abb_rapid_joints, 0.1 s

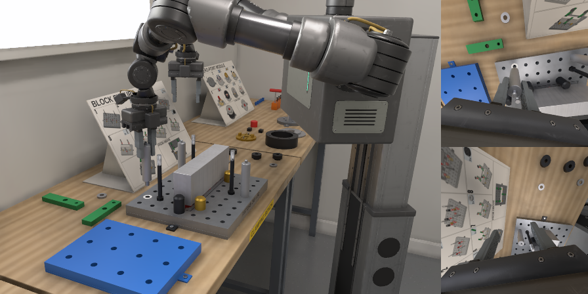R joints 128 49 -122 130 -73 17 84, 410 -333 244, 0 0 -100, -99 12 0, 66. L joints 105 -8 -114 80 -67 19 -52, 520 -35 160, 0 0 -100, -77 -64 0, 25. Torso joints 805. Base. Camera 424 982 514, -9 -94 -32, -100 9 3
T_ROB_R: MoveAbsJ [128.2,49.0,-122.3,130.3,-73.2,17.1,83.9], vmax, fine, tool0;
T_ROB_R: g_MoveTo 65.9;
T_ROB_L: MoveAbsJ [105.4,-8.0,-113.5,79.9,-66.9,19.3,-51.6], vmax, fine, tool0;
T_ROB_L: g_MoveTo 24.6;
Set_torso [804.6];
Set_base [0.0,0.0,0.0];

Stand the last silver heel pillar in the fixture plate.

T_ROB_R: MoveAbsJ [128.3,49.2,-122.3,130.6,-73.2,17.1,84.1], vmax, fine, tool0;
T_ROB_L: MoveAbsJ [103.4,-8.4,-114.3,79.6,-66.0,17.6,-51.4], vmax, fine, tool0;
T_ROB_L: g_MoveTo 11.6;
